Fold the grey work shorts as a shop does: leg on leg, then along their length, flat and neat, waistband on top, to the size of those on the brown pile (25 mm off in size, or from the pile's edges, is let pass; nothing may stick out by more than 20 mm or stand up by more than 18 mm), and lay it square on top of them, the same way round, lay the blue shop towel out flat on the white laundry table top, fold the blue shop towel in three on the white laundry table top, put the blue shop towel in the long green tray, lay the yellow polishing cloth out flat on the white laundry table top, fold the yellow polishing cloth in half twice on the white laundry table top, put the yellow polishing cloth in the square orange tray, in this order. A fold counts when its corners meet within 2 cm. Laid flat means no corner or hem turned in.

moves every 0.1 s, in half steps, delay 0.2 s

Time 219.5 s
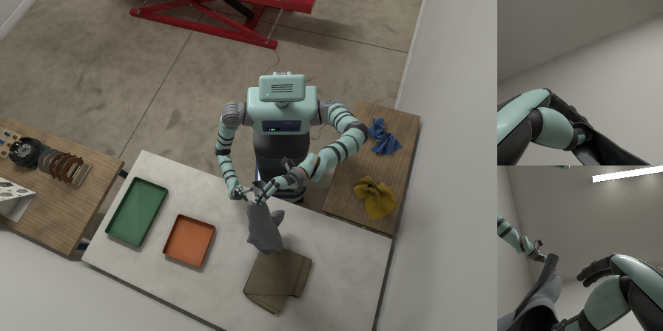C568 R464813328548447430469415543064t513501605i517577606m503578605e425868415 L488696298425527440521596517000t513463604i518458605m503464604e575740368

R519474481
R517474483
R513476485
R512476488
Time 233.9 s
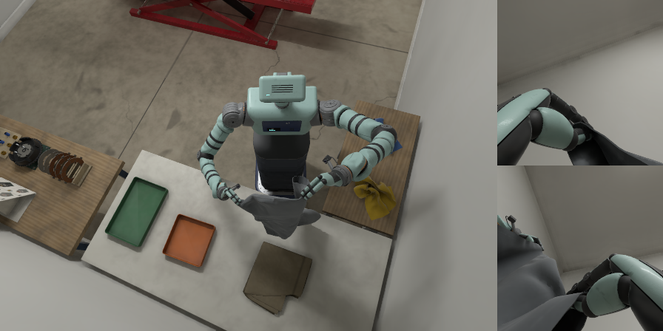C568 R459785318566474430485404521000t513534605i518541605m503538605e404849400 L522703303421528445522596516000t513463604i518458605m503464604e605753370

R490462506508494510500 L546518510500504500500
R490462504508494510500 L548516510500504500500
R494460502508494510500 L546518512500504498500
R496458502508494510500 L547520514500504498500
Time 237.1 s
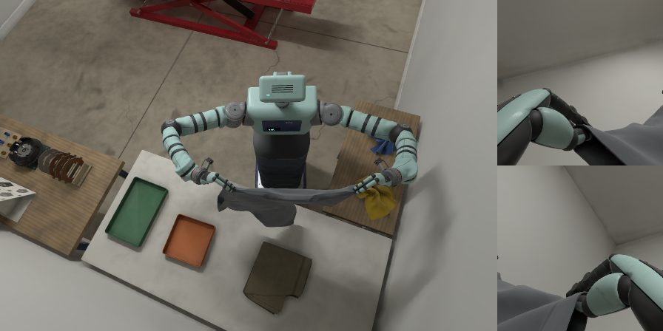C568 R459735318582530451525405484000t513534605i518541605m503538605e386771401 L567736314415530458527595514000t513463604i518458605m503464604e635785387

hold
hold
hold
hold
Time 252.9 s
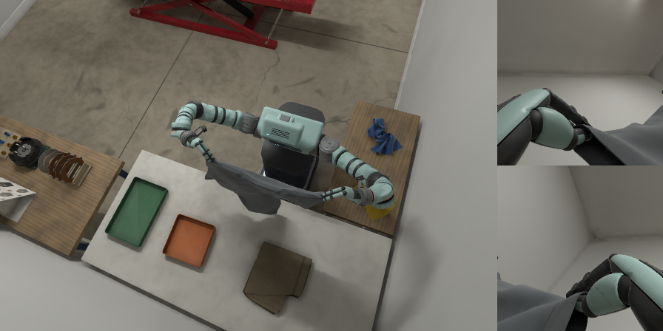C568 R439735348561530426519405477000t513534605i518541605m503538605e404791438 L541736309406530488530595504000t513463604i518458605m503464604e612806341

R521496498 L520496496
R541494490 L540498487
R557496482 L558498479
R566498476 L570498477
R565500479 L569500478
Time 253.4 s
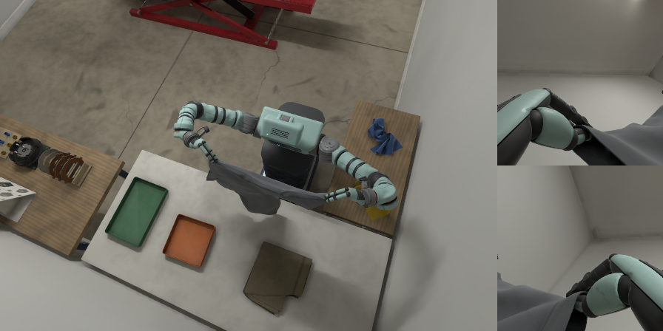C568 R444735347561530426519405477000t513534605i518541605m503538605e405790437 L545736307405530488530595504000t513463604i518458605m503464604e612806341

R558502484 L563504480
R551504487 L554506483
R544504487e518486485 L547506484
R539508489499502498500 L541506484
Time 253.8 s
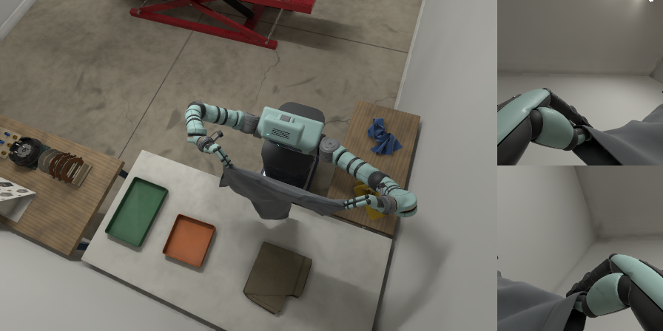C568 R458736341561530427519405477000t513534605i518541605m503538605e409786433 L560737301405530488530595504000t513463604i518458605m503464604e613806342

R532508494 L535506486501502497500
R526508496e506494489 L525506492
R519508499 L516508498
R511510502 L511508502
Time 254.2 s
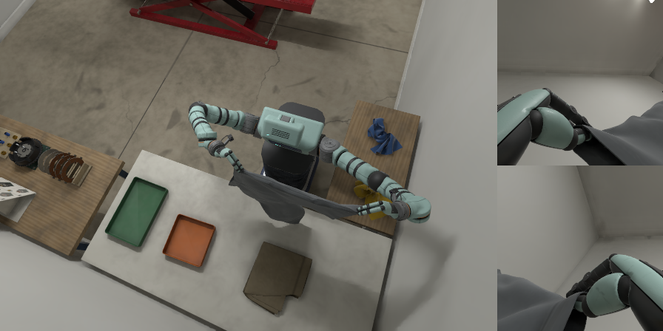C568 R467738337560529426518404477000t513534605i518541605m503538605e411784431 L570739296405531489531595504000t513463604i518458605m503464604e611804342

R504512505 L505512502
R495516508500502500500 L496518506502498499500
R487522511 L492522512
R482528515502500499500e482516515 L486528518502500499500
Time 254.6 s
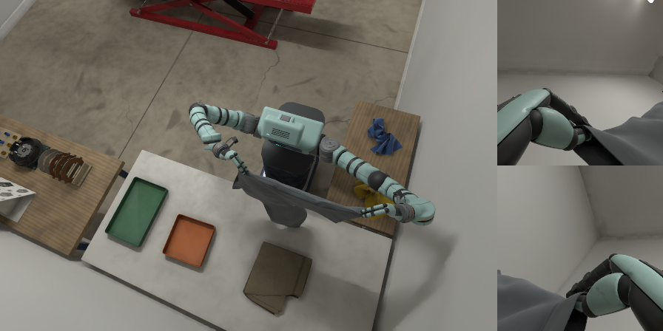C568 R470741337560529426518404477000t513534604i518541605m503538605e411784430 L572742295406531489531595505000t513463604i518458605m503464604e613805342

R477534518504500499500 L481534522501500497500
R474540521504502500500 L477540524501498497500
R470544522 L473544525504498499500
R469546525502502499500 L470544527
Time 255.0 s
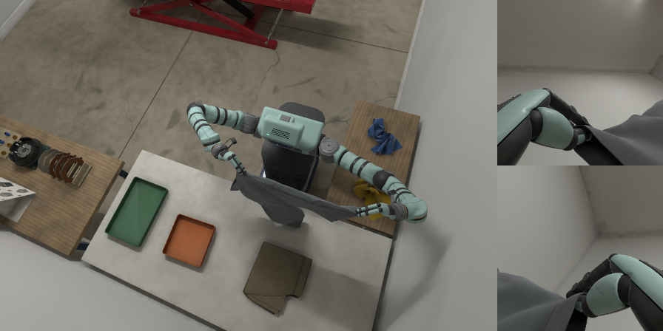C568 R467748339560530426517405475000t513534605i518541605m503538605e407788434 L570749298406532488531595506000t513463604i518458605m503464604e621812346

R470544527 L466544524501500497500
R471542524503500501500 L468542521501500497500
R474542521504500500500 L471538520504500499500
R474540521 L471536520504500499500
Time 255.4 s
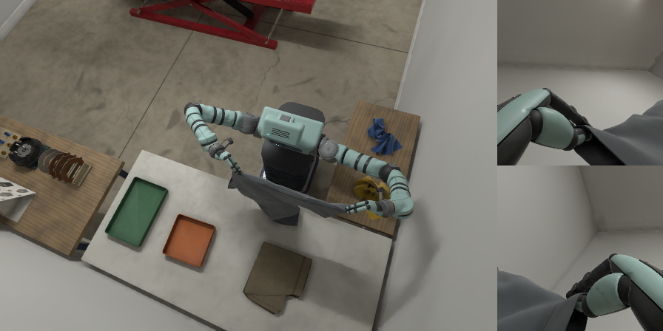C568 R461759343558530425516405474000t513534605i518541605m503538605e401796440 L563759303406533487532594509000t513463604i518458605m503464604e630816355

R472536522504502499500 L471536518503498497500
R469536521504502499500 L468536517
R468536521504502500500 L463536516503498497500
R467536519504502500500 L465536516
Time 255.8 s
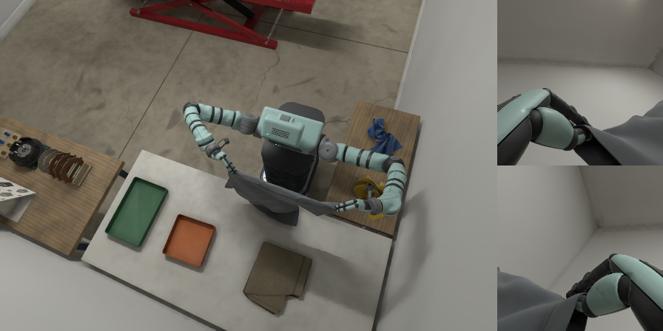C568 R455769348558532425515405471000t513534604i518541605m503538605e397804446 L556768306407534487533594511000t513463604i518458605m503464604e634814363

R468534521504502500500 L468538517504500499500
R468534521504502499500 L467536515504498499500
R469534519504500499500 L465534514
R470536516504500500500 L466536513503498497500
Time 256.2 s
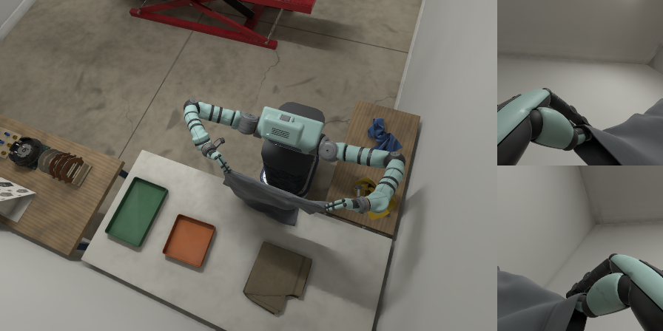C568 R447777352557534425514406469000t513535604i518541605m503538605e395810454 L549777309408536487534593514000t513463604i518458605m503464604e636813367

R472536515504502500500 L468536512
R475534514504502499500 L472534511504498499500
R479534512504502499500 L476534509504498499500
R483534511504502500500 L483534507
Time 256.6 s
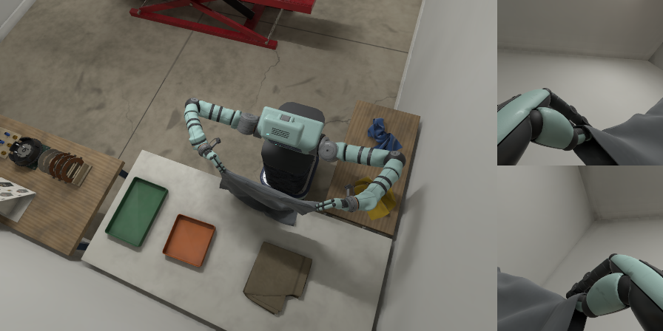C568 R440786356556535425513407466000t513535604i518541605m503538605e395816460 L541786311408537486535592516000t513463604i518458605m503464604e636813368

R488532509504502500500 L487534505503498497500
R494534507504502499500 L492536501505498496500
R497536503506502498500 L497536497506498498500
R497536499506504500500 L498536490506496498500
